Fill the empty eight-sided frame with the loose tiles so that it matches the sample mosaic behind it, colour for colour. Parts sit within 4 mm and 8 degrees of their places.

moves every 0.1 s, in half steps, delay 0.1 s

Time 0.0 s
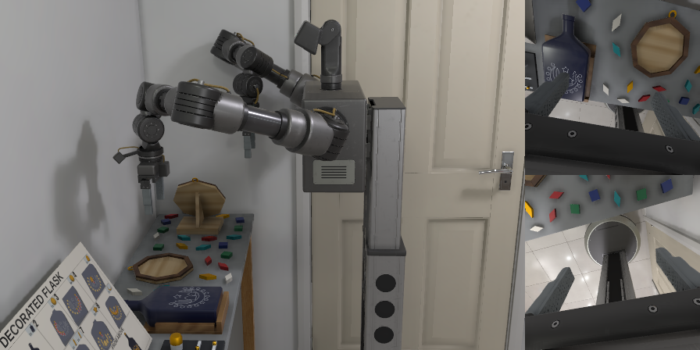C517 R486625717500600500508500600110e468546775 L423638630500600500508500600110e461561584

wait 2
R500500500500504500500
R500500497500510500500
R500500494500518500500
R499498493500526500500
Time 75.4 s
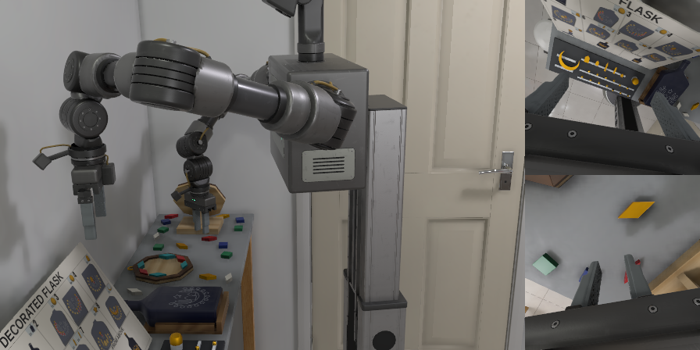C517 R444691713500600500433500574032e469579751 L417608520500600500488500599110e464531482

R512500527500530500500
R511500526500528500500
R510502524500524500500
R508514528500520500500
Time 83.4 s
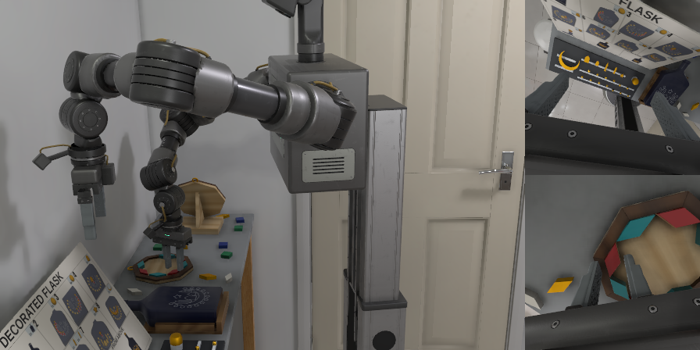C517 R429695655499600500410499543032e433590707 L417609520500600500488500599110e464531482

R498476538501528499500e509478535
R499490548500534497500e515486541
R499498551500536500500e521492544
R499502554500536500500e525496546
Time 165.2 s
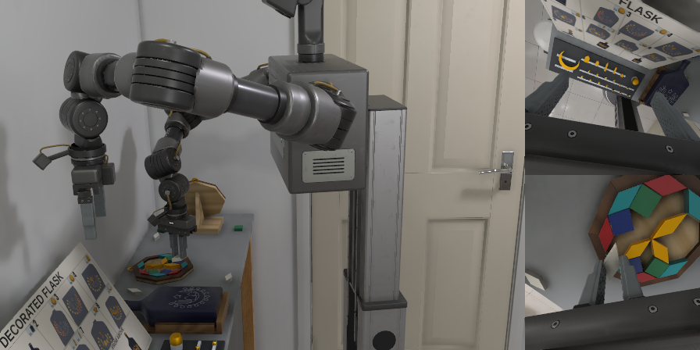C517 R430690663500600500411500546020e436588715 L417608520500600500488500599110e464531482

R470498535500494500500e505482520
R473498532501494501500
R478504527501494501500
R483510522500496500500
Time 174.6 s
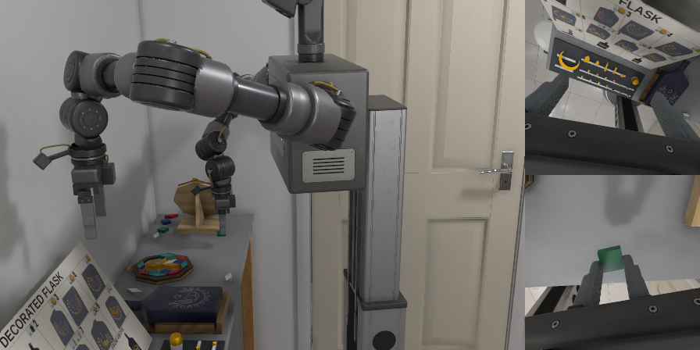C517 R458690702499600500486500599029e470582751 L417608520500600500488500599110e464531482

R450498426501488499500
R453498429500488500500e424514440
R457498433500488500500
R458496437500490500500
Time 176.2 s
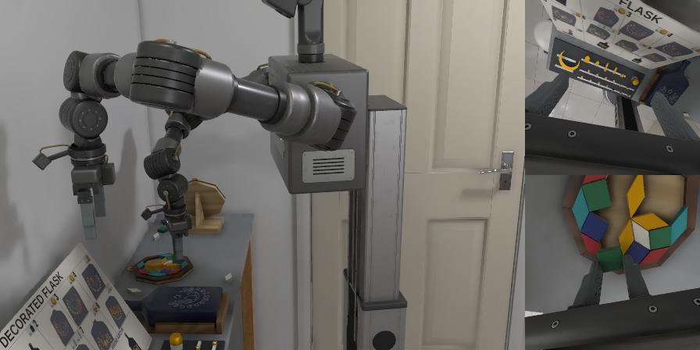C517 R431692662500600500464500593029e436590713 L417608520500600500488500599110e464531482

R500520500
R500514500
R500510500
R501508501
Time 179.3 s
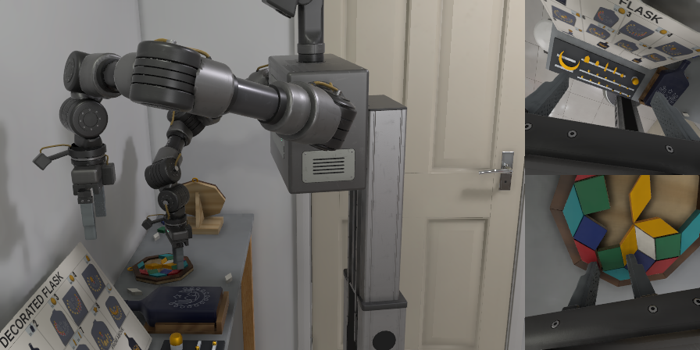C517 R431699663500600500463500593037e437594713 L417608520500600500488500599110e464531482

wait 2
R500492500500500500495
R501484499
R509472497500496500500
R518466493500492500500
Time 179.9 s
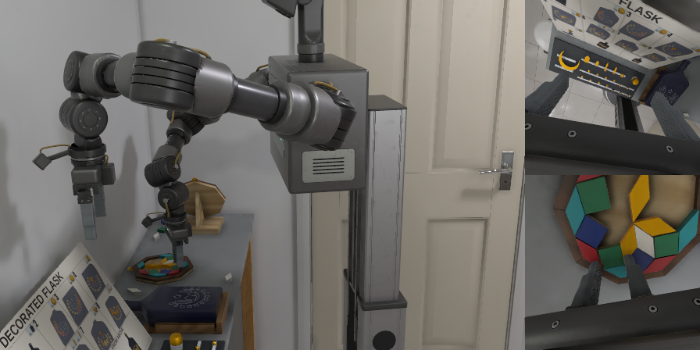C517 R431695662500600500462500593032e437593714 L417609520500600500488500599110e464531482

R536474485500484500500
R553490479501474499500e493500484
R565502475501468499500e492510477
R571504475500466500500e493518473
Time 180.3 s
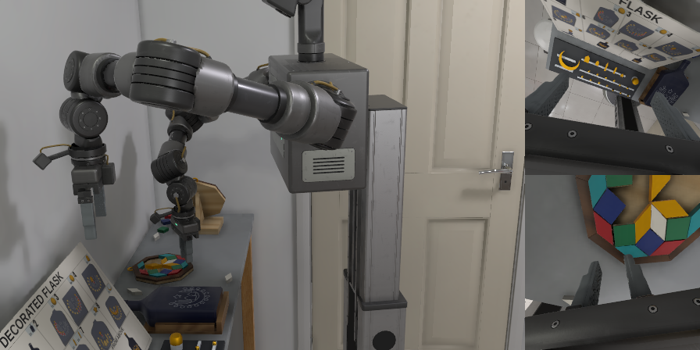C517 R441692658500600500448500585032e436592711 L417608520500600500488500599110e463531482

R574506475500466500500e496524473
R570504477500468500500e496524470
R565504481500470500500e496522467
R560504484500472500500
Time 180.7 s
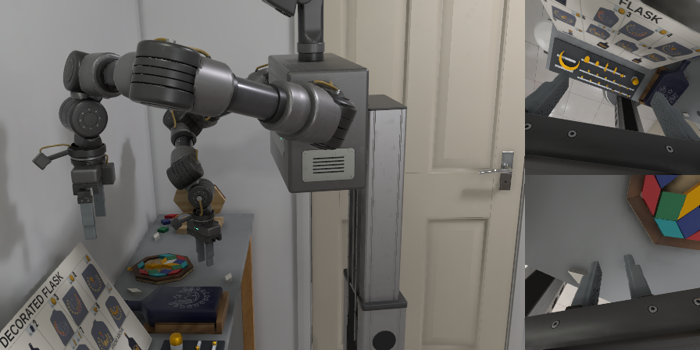C517 R456693654500600500429500571032e435597705 L417608520500600500488500599110e464531482

R551502484500474500500
R545504484500476500500
R541508485500480500500
R536514488500484500500
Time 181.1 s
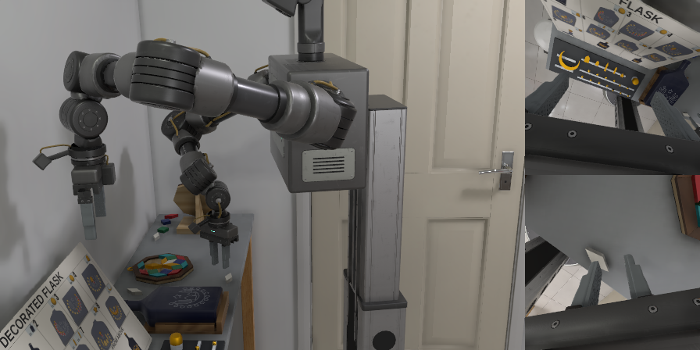C517 R466694650499600500418499557032e435602698 L417609520500600500488500599110e464531482

R526522489
R517528492
R507528496
R501522499
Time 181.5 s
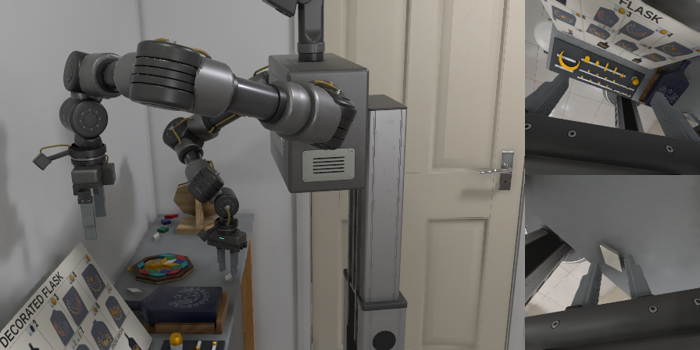C517 R470700649499600500416499554032e437608696 L417608520500600500488500599110e464531482

R500516500500500500500
R500510500
hold
hold
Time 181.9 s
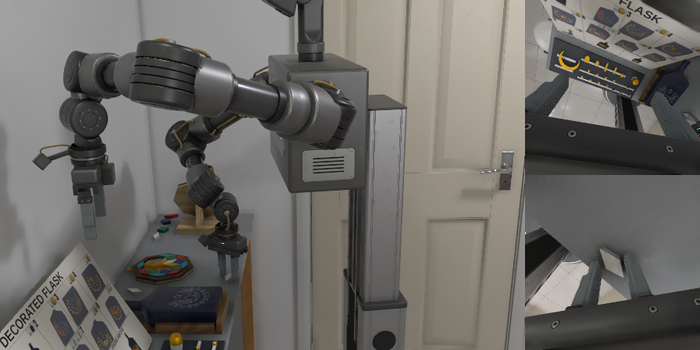C517 R470702649499600500416499554032e438609697 L417608520500600500488500599110e464531482

R500500500
hold
hold
hold
R500500500500500500484
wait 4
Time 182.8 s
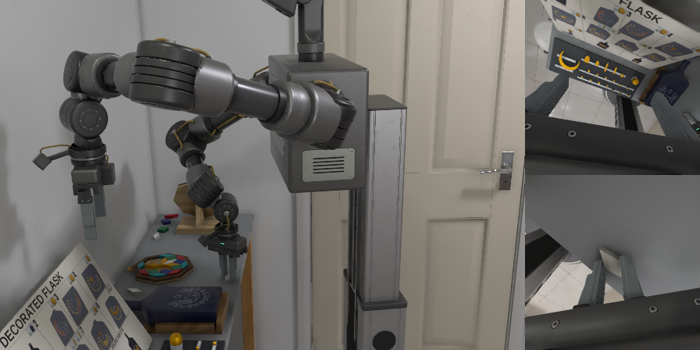C517 R469702649499600500416500554020e438609697 L417608520500600500488500599110e464531482

hold
R500500500500500500495
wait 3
R500490500
R497480500
R486468503
R472462508500498500500e479458507
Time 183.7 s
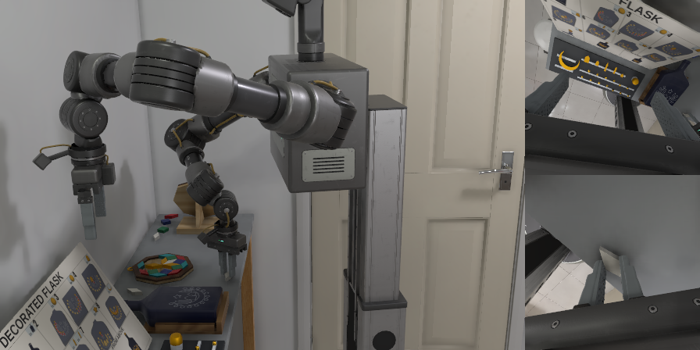C517 R468698649499600500416499554020e436606697 L417608520500600500488500599110e464531482

R453464515501488499500
R440474516501476499500
R438484516500468500500
R442492518500464500500
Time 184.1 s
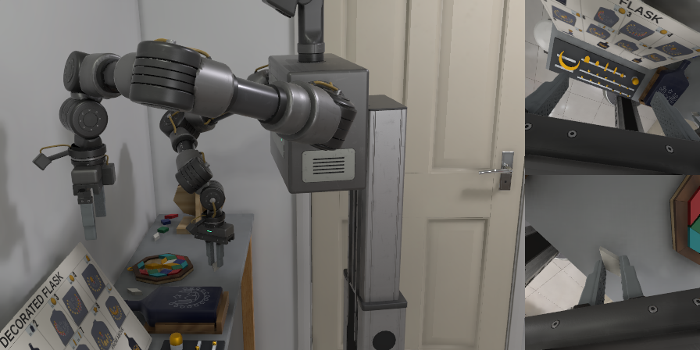C517 R457693652500600500409500541020e433597702 L417609520500600500488500599110e464531482

R446494516500464500500
R447494515500464500500
R450496515500466500500
R452496514500468500500
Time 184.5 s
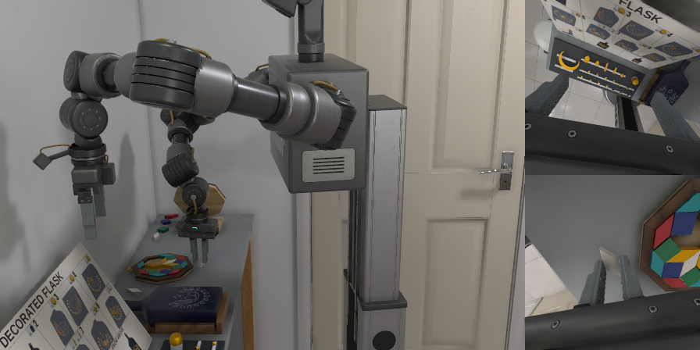C517 R446692655500600500401500516020e433592707 L417608520500600500488500599110e464531482

R453496515499470501500
R456498515499472501500
R457498514500474500500e496480504
R460498511500476500500
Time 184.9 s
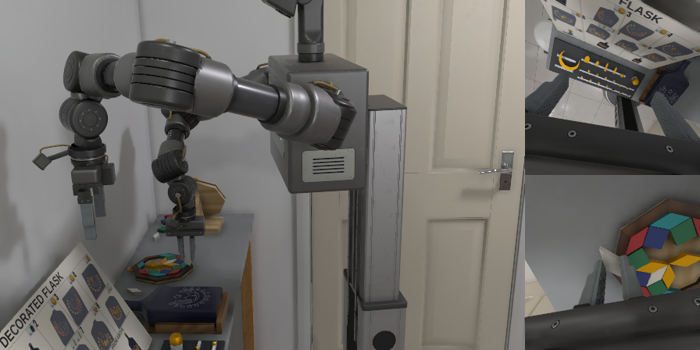C517 R436691658500600500400500495020e433588709 L417608520500600500488500599110e464531482

R462496509501476501500
R465496509501478501500
R469496508500480500500
R473498510500482500500
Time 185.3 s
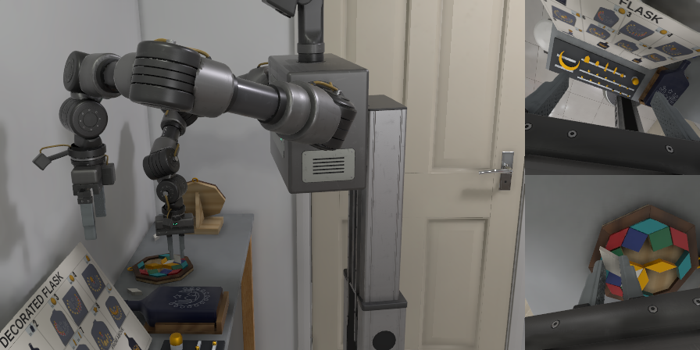C517 R429690660500600500402500479020e432585710 L417609520500600500488500599110e464531482

R474498508500484500500
R476500507500484500500
R480506505500486500500
R483512505500490500500
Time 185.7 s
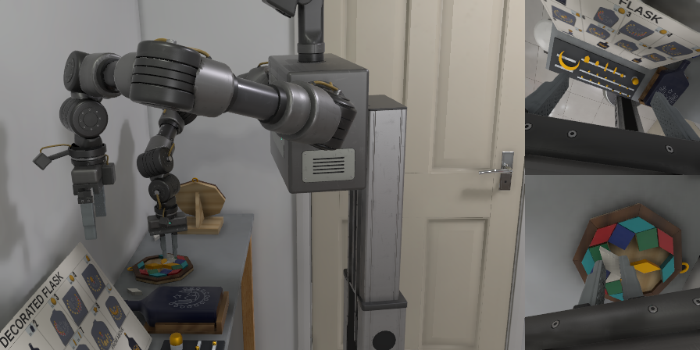C517 R424691661500600500405500467020e432584709 L417608520500600500488500599110e464531482

R490518504500494500500
R497520500
R500520500
R501516501
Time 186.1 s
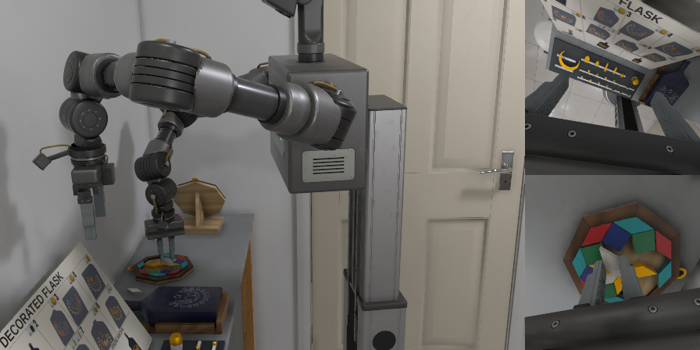C517 R422695662500600500406500465020e432586708 L417608520500600500488500599110e464531482

R500510500
R501506499
hold
hold
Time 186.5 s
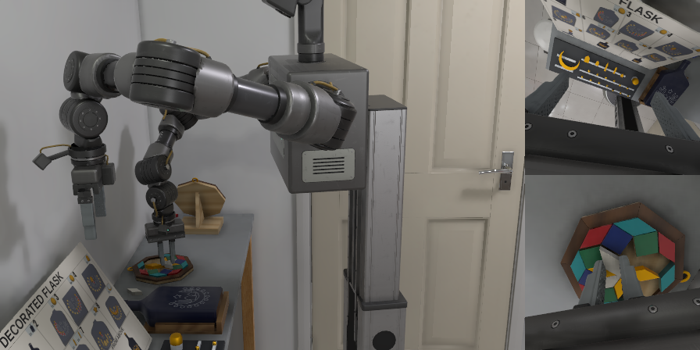C517 R422696662500600500406500465020e433588708 L417608520500600500488500599110e464531482

R500500500
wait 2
R499502499500498500500
hold
R500504500
R501504501
R501504501
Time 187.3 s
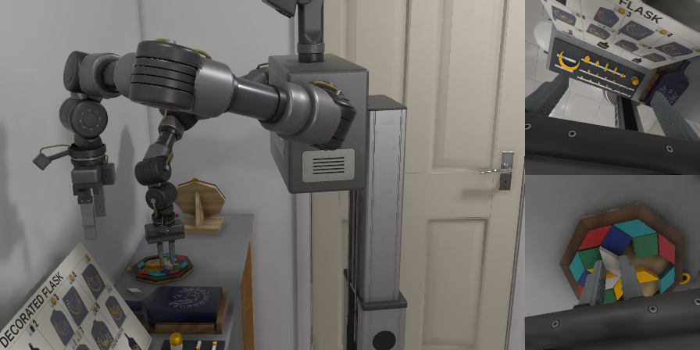C517 R422697662500600500407500464020e433588708 L417609520500600500488500599110e464531482

R500504500
R500504500
hold
hold
